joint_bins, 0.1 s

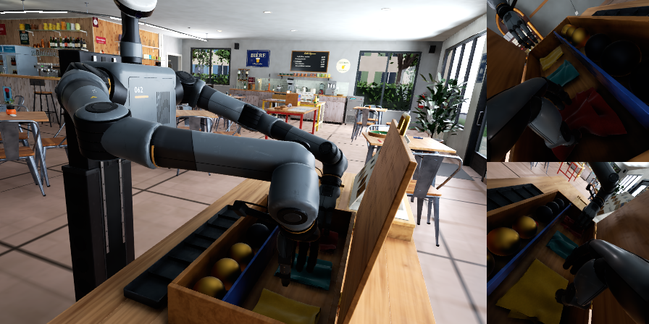R joints 61 50 -54 56 112 -77 -77, 657 -269 138, 0 0 -100, 5 100 0, 40, tips 17 18 123, 26 75 124, 6 75 124, -15 75 121. L joints 63 32 -61 50 108 -66 -74, 659 114 59, 0 0 -100, 1 100 0, 50, tips 17 -15 123, 27 -80 124, 6 -81 125, -15 -79 121. Torso joints 680. Base. Camera 750 -802 495, -35 90 -26, 93 37 6

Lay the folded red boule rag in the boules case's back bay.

128 128 128 128 128 128 128 106 128 128 128 128 128 128 128 128 128 128 128 128 128 128 128 129 128 128 129 133 128 128 128 128 128 128 128 128 128 128 128 128 128 128 128 128
